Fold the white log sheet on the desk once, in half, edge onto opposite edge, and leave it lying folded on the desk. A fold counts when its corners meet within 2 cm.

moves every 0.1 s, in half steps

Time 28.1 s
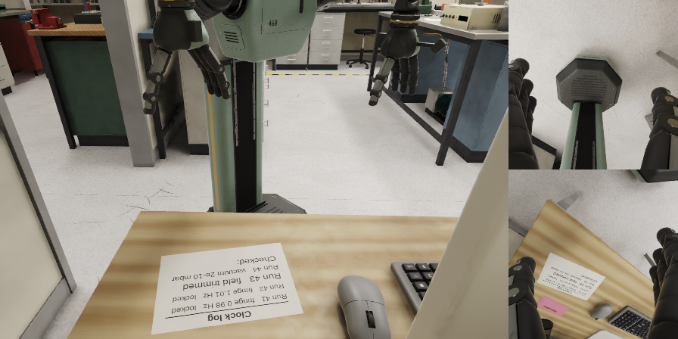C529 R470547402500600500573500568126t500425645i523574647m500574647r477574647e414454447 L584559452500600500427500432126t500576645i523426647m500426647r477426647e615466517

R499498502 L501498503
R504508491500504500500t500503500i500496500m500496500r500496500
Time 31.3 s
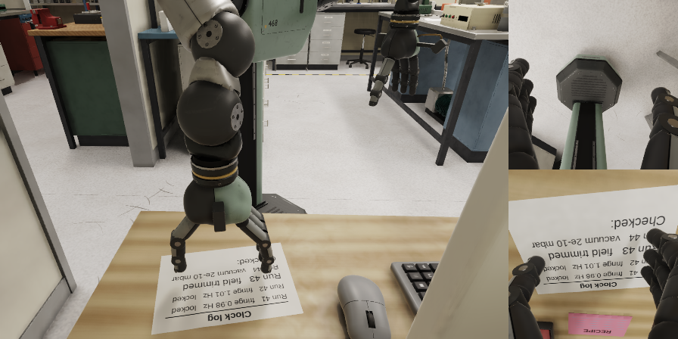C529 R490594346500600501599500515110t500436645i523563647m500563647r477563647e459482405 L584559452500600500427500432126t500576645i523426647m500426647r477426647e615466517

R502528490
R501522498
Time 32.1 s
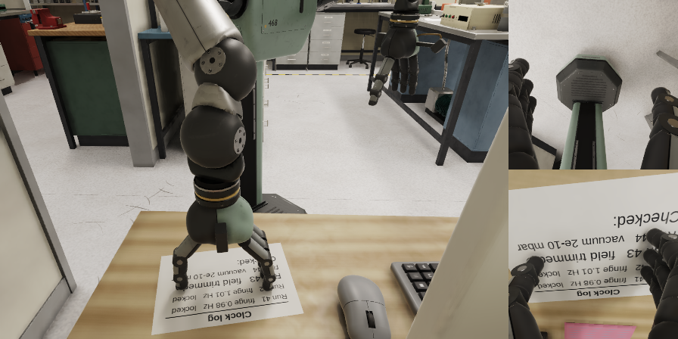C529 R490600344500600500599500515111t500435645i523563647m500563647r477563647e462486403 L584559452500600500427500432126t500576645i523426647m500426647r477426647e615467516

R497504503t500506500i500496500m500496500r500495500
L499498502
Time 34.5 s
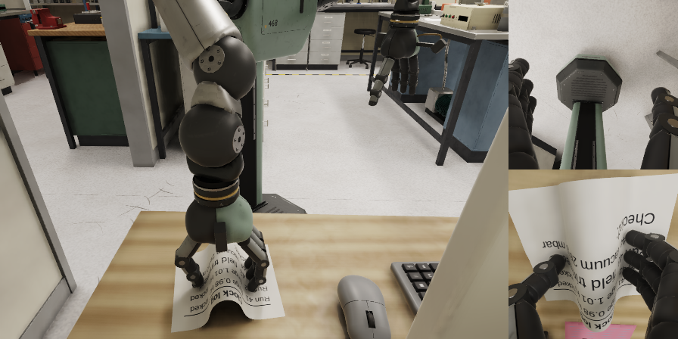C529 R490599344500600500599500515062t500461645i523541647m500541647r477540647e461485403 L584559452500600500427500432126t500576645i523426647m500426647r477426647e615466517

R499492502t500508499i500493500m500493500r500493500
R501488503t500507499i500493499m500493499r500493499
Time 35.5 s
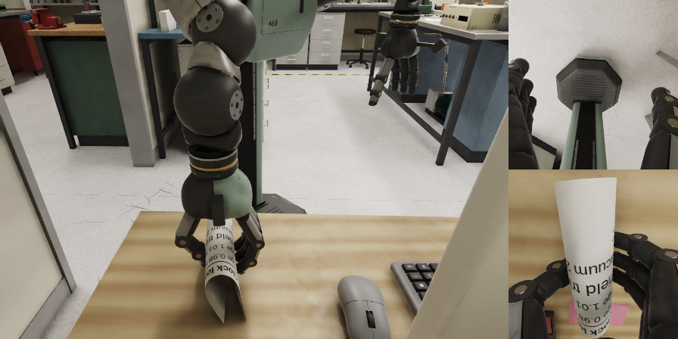C529 R490588344500600500599500515030t500477643i523524646m500525646r477523646e460479405 L584559452500600500427500432126t500576645i523426647m500426647r477426647e615466517

R500476504499500502500i500496500m500495500r500496500
R500486511498500510500t500504500i500496500m500495500r500496500
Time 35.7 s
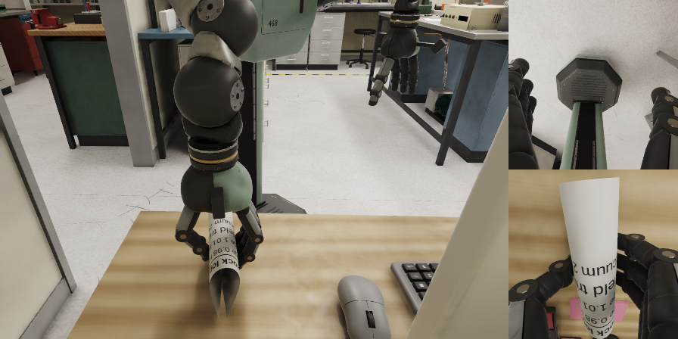C529 R490586344499600500599501515025t500479643i523522646m500522646r477521646e459478406 L584559452500600500427500432126t500576645i523426647m500426647r477426647e615466517

R499494519497500518500t500504499i500496499r500496499
R498500523496500526500t500504499i500496499m500496499r500496499
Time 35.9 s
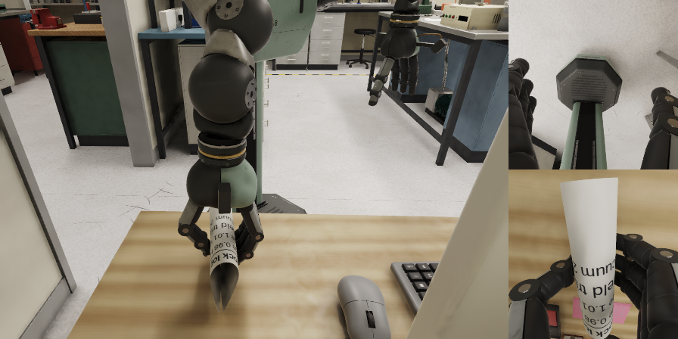C529 R490586346491600499598509515021t500481643i523520646m500520646r477519645e462476406 L584559452500600500427500432126t500576645i523426647m500426647r477426647e615466517

R496500526495500530500t500504499i500496499
R496500528494500532500i500497500m500497500r500497500
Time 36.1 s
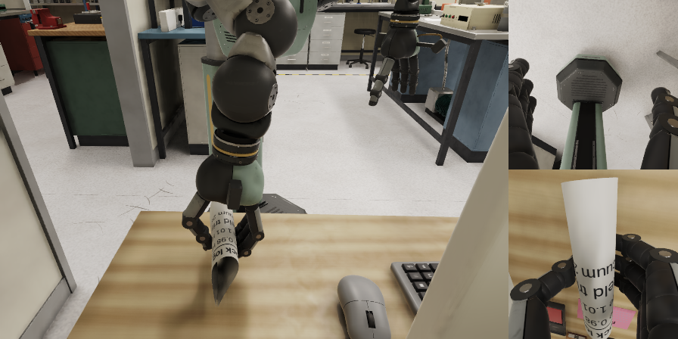C529 R489586349479598496597521515017t500483643i523518645m500518645r477517645e468475406 L584559452500600500427500432126t500576645i523426647m500426647r477426647e615466517

R496500528494500532500e560504500
R496500526494500532500t500503500i500498500m500498500r500498500e557516496
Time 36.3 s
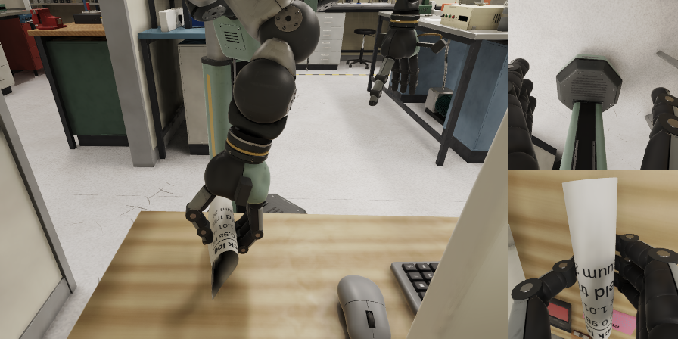C529 R488586351467594494593533514015t500484642i523517645m500517646r477516645e474475406 L584559452500600500427500432126t500576645i523426647m500426647r477426647e615466517

R496502526497500531500i500498500m500498500r500498500e555524496
R498502523497500525500t500503500i500498500m500498500r500498500e546524496
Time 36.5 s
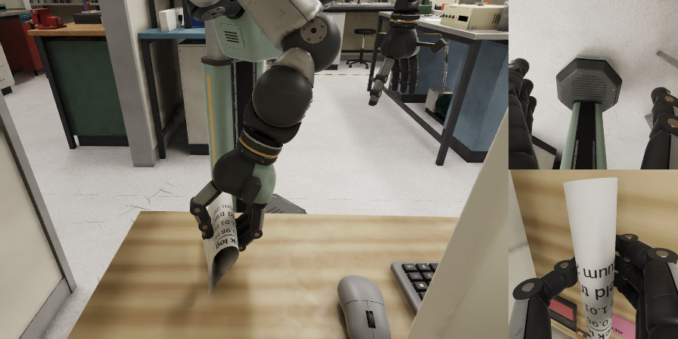C529 R488587354457590493589544514013t500485642i523516645m500516645r477515645e479477406 L584559452500600500427500432126t500576645i523426647m500426647r477426647e615466517

R497500518497500520500i500498500m500497500r500497500e539522498
R498498512499500513500t500503500i500498500
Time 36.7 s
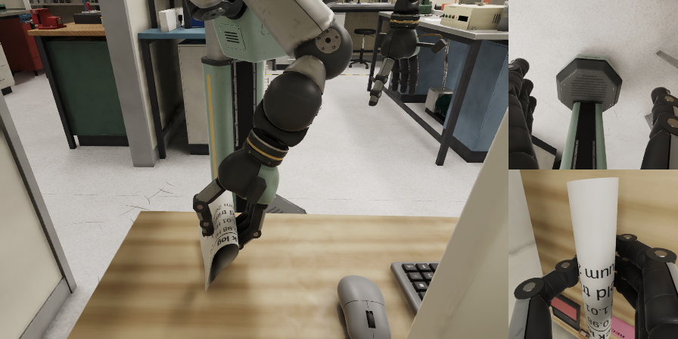C529 R487587355451587492586550513010t500486642i523515645m500514645r477514645e483478406 L584559452500600500427500432126t500576645i523426647m500426647r477426647e615466517

Ri500498500m500497500r500497500
Ri500497500
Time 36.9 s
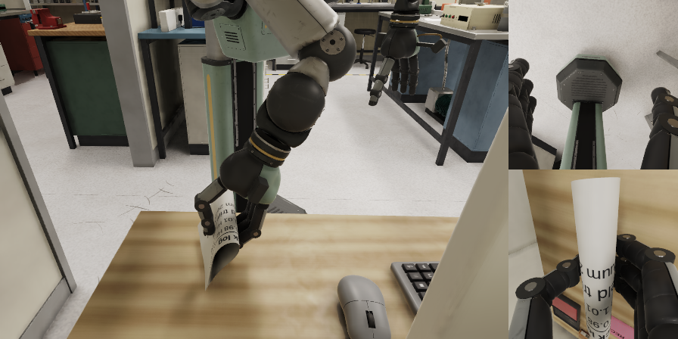C529 R487587355450586493585550514008t500488642i523514645m500513645r477513645e484479406 L584559452500600500427500432126t500576645i523426647m500426647r477426647e615466517

Rt500502500m500498500r500497500
Rt500502500i500497500m500498500
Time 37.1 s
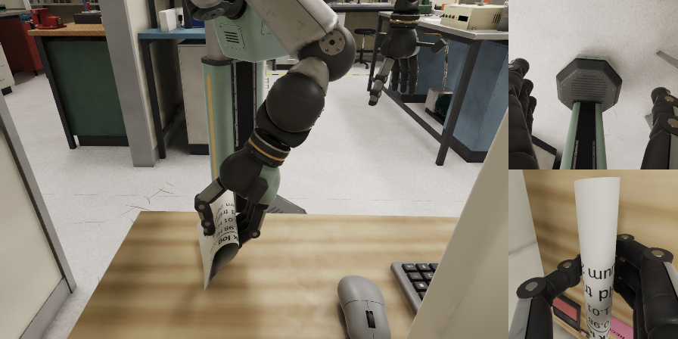C529 R487587355450587493585550514006t500488642i523512645m500512645r477511645e484479406 L584559452500600500427500432126t500576645i523426647m500426647r477426647e615466517

R501500503t500503500m500498500r500498500
R505508504499500497500i500498500m500498500r500498500
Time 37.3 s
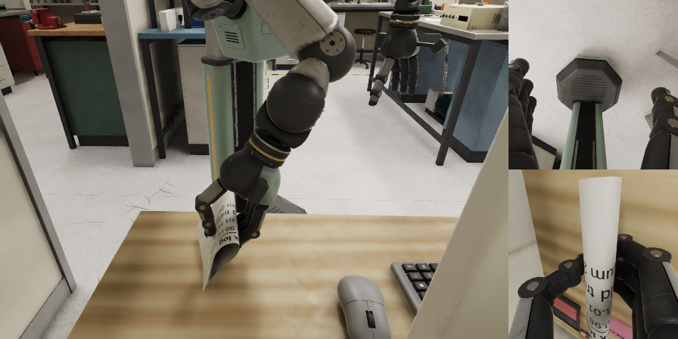C529 R487587355451587493586550514003t500490643i523511645m500511645r477510645e484479406 L584559452500600500427500432126t500576645i523426647m500426647r477426647e615466517

R510516506500500494500i500498500m500498500r500498500
R510520506502500490500
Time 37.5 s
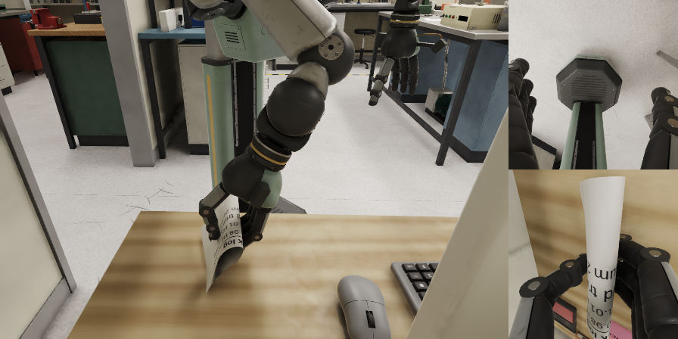C529 R489589356453588493587548514001t500491643i523510645m500510645r477509645e484480405 L584559452500600500427500432126t500576645i523426647m500426647r477426647e615466517

R511520504502500484500t500499500
R511520504503500475500t500498501
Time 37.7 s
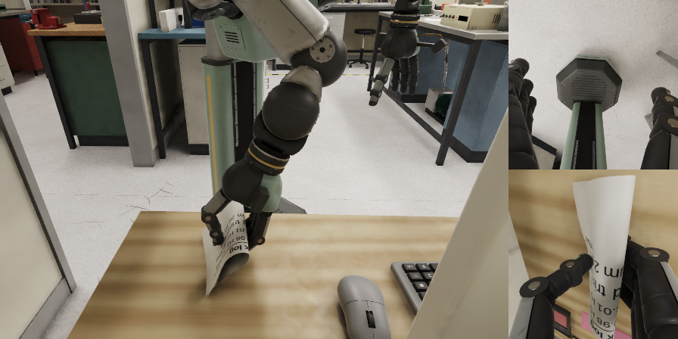C529 R490592356459591494590541514001t500490643i523510645m500509645r477509645e481481405 L584559452500600500427500432126t500576645i523426647m500426647r477426647e615466517

R509518504503500469500i500501501m500501501r500501501
R507516503505500465500t500497502
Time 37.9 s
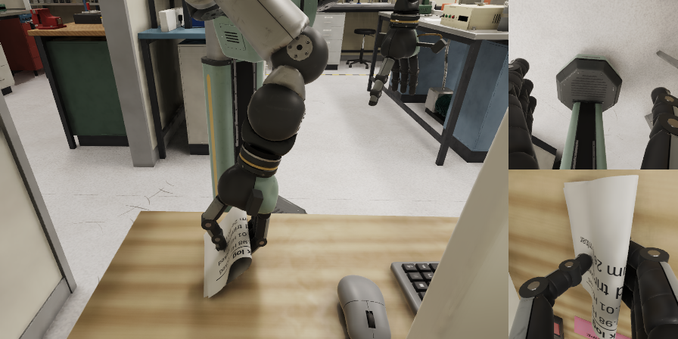C529 R491595356471595495594530515003t500489643i523510646m500510646r477509646e474481404 L584559452500600500427500432126t500576645i523426647m500426647r477426647e615466517

R506512502505500464500
R504510501505500465500
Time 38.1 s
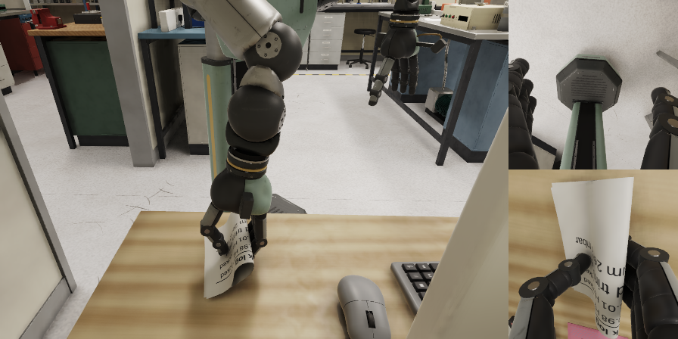C529 R492596356484599498597516515005t500488644i523511646m500511646r477510646e465481404 L584559452500600500427500432126t500576645i523426647m500426647r477426647e615466517

R501508503504500467500
R499506504504500474500t500498500i500501500m500501500r500501500
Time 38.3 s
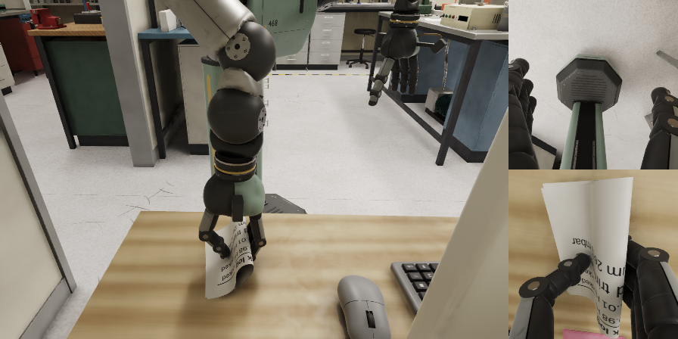C529 R492598356495600499599505515005t500488644i523511646m500511646r477510646e456483405 L584559452500600500427500432126t500576645i523426647m500426647r477426647e615466517

R497504503503500480500i500502500m500502500r500503500
R499504502502500484500t500494500i500506500m500506500r500507500
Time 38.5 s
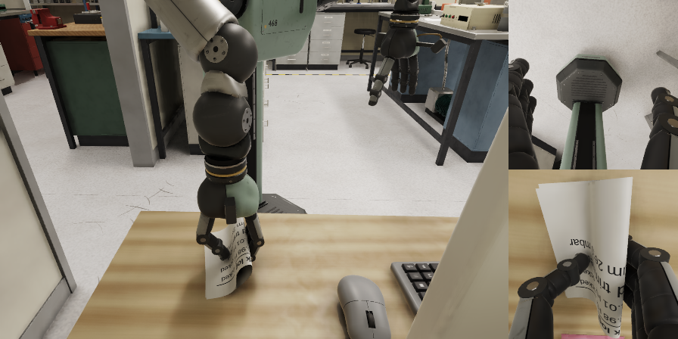C529 R492599356502600500599498516007t500486644i523512646m500512646r477511646e451484405 L584559452500600500427500432126t500576645i523426647m500426647r477426647e615466517

R501504503501500487500t500498500i500502500m500503500r500503500
R503500503501500492500t500495500i500505500m500505500r500505500
